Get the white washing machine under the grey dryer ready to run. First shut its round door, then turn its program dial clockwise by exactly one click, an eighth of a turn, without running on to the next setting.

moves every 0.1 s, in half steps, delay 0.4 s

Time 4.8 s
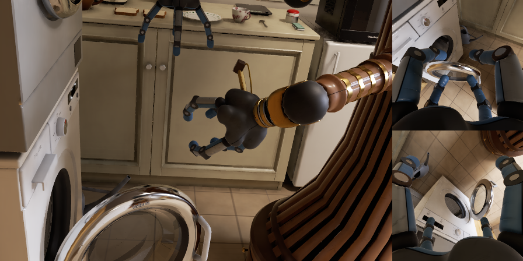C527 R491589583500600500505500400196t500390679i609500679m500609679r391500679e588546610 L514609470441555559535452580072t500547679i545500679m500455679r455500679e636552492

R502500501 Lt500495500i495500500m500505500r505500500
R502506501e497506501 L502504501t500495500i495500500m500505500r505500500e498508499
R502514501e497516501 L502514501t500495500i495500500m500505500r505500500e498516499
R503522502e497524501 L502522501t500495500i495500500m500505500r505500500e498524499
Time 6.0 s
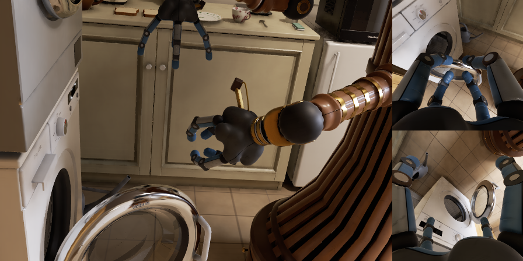C527 R491601583500600500505500400196t500390679i609500679m500609679r391500679e588555610 L514621470441555559535452580035t500528679i527500679m500473679r473500679e636562492

R502538501e497540501 L502538501t500494499i494500499m500506499r506500499e498540499
R502540501e497540501 L502540501t500495500i494500500m500506500r506500500e497540498
R502540501e497540501 L502538501t500496500i495500500m500505500r505500500e498540499
R502538501e497540501 L502536501t500496500i495500500m500505500r505500500e498540499
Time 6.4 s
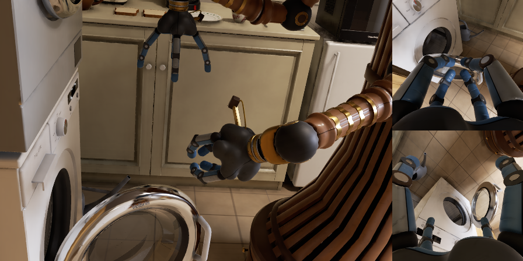C527 R491611583500600500506500400196t500390679i609500679m500609679r391500679e589565610 L514631470441555559535452580022t500521679i521500680m500480680r480500680e636571492

R502540501e498540499 L502538501t500495500i494500499m500506499r506500499e498540499
R502538501e498540499 L502540501i494500500m500506500r506500500e496540500
R502536501e497540501 L502538501t500495500i494500499m500506499r506500499e497540501
R502540501e497540501 L502538501t500494500i494500499m500506499r506500499e498540499
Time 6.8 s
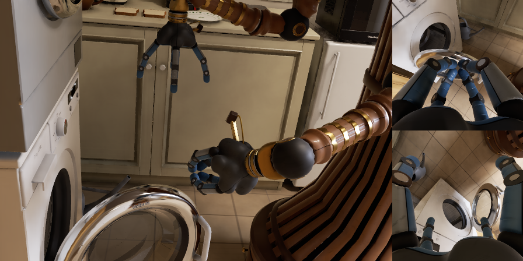C527 R491620583500600500505500400196t500390679i609500679m500609679r391500679e589574611 L514639470441555559535452580009t500515679i514500679m500486679r486500679e636580492

R502540501e497540501 L502538501t500496499i495500498m500505498r505500498e498540499
R502536501e497540501 L502536501t500494496i490500495m500510495r510500495e498540499
R502538501e498540499 L502538501t500493496i489500495m500511495r511500495e497540498
R502542501e498540499 L502540501e497540498
